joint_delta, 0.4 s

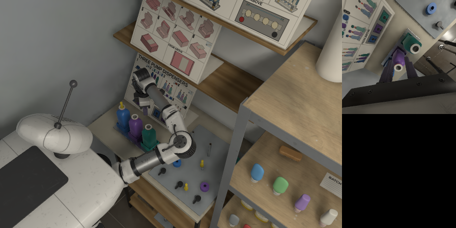R joints 38 108 -76 110 -68 96 -65, 649 158 240, 0 1 -100, -64 -77 -1, 30. Torso joints 590. Base. Camera 5 -603 1423, 46 43 -78, 67 -74 -1

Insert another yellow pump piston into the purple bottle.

R632460488535462497394500 T502
